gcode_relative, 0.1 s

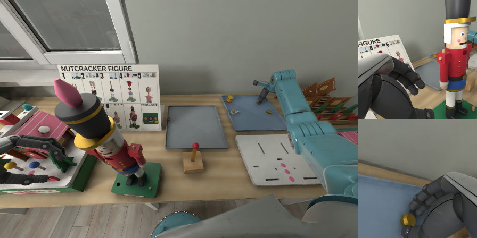R 558 -645 26, 0 0 -100, 60 -80 0, 27, tips 15 26 124, 24 67 125, 7 68 125. L 337 239 201, -25 -62 -74, -75 61 -26, 36, tips 15 -22 124, 24 -72 125, 6 -72 126. Base. Head -16 48. Camera 155 -22 483, 64 -18 -74, -28 -96 0

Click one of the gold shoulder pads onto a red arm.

T1 G91 G1 X0.3 Y-0.2 Z-3.4 A0.0 B0.0 C0.0 S26.6
